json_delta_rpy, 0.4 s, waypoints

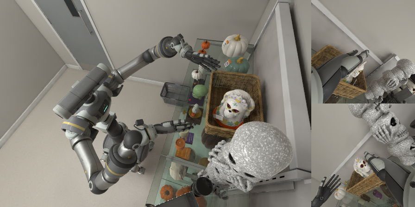R 593 -43 241, 16 99 -2, 98 -16 -10, 23, tips 46 87 62, 22 121 81, 4 125 91, -15 122 82, -33 103 71. L 639 185 275, 24 -97 -6, -97 -24 4, 41, tips 58 -73 73, 29 -123 79, 5 -132 83, -19 -124 78, -41 -104 68. Camera 668 -340 799, -26 48 -84, 94 32 -11

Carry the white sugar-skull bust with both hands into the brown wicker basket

{"done": true}
